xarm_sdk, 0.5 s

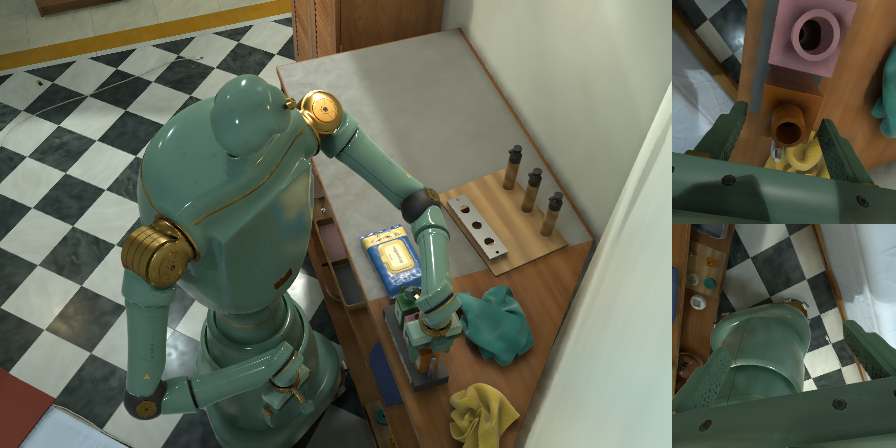R 301 -170 763, 0 0 -100, 0 -100 0, 110. L 516 76 915, 0 0 -100, 55 83 0, 70. Base. Camera 873 -654 2423, -39 46 -79, 77 63 -2
right.set_servo_cartesian([300.8, -169.8, 763.4, 180.0, 0.1, 0.0])
right.set_gripper_position(850)
left.set_servo_cartesian([516.0, 76.4, 914.6, -180.0, 0.0, 146.6])
left.set_gripper_position(539)
base.move(0.0, 0.0, 0.0)

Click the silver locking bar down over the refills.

right.set_servo_cartesian([300.5, -169.6, 763.6, 180.0, 0.1, 0.0])
left.set_servo_cartesian([490.4, 154.0, 989.9, -180.1, -0.2, 179.6])
left.set_gripper_position(570)
base.move(-0.1, -0.1, 0.0)
